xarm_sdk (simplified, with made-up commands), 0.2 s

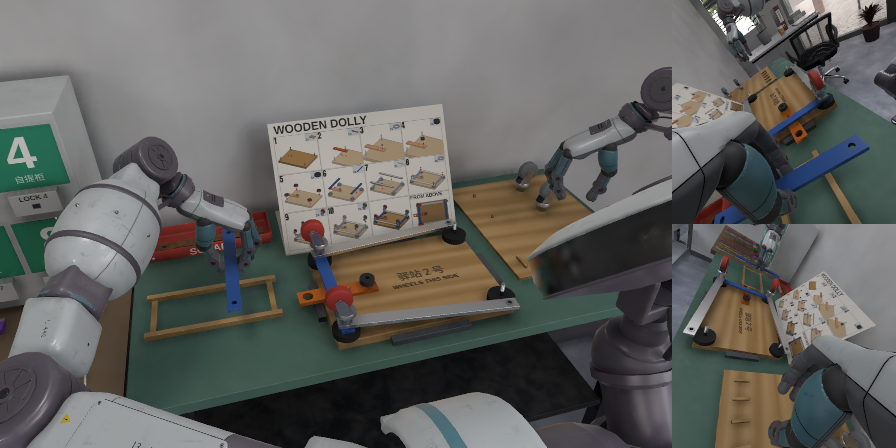R 737 -379 164, 0 0 -100, 50 87 0, 39, tips 21 28 153, 30 87 155, 6 87 154. L 769 351 110, 0 0 -100, 2 100 0, 19, tips 21 -36 153, 30 -75 155, 6 -76 154. Base. Camera -89 341 771, 80 -19 -57, -25 -97 -3
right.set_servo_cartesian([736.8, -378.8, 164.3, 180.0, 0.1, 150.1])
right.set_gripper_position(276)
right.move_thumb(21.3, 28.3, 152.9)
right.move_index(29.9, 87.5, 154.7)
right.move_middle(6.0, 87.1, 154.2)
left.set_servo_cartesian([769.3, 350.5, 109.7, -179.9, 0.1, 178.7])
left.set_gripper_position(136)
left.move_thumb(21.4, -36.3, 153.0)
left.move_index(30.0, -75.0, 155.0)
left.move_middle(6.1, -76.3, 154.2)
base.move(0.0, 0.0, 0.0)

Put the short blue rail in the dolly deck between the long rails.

right.set_servo_cartesian([736.5, -378.8, 164.0, 180.0, 0.1, 150.1])
right.move_thumb(21.3, 28.3, 153.0)
right.move_index(29.8, 88.3, 154.7)
right.move_middle(6.0, 86.5, 154.1)
left.set_servo_cartesian([769.1, 342.3, 144.1, -179.9, 0.0, 178.7])
left.set_gripper_position(31)
left.move_thumb(25.3, -64.1, 143.2)
left.move_index(29.7, -55.3, 147.8)
left.move_middle(6.4, -67.5, 150.3)
base.move(0.1, -0.1, 0.0)
